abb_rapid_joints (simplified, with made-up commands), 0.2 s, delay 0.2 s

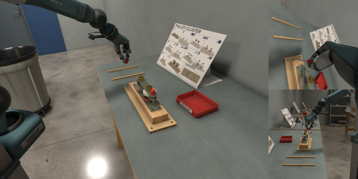R joints 42 12 105 24 -22, 474 -373 193, -10 -21 -97, 91 -42 0, 3, tips 15 33 124, 16 58 125, 6 45 63. Torso joints 580. Base. Camera -321 -594 505, 84 20 -51, 19 -98 -7
MoveAbsJ [42.2,11.9,105.2,23.9,-21.8], v10, fine, tool0;
g_MoveTo 3.4;
Set_thumb [15.4,32.9,124.0];
Set_index [15.8,57.8,125.2];
Set_middle [6.4,44.9,63.1];
Set_torso [579.9];
Set_base [0.0,0.0,0.0];

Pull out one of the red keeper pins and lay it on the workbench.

MoveAbsJ [41.1,12.3,105.6,24.9,-8.5], v60, fine, tool0;
g_MoveTo 0.0;
Set_thumb [17.8,57.6,114.1];
Set_index [20.7,33.7,114.3];
Set_base [0.1,0.0,0.0];
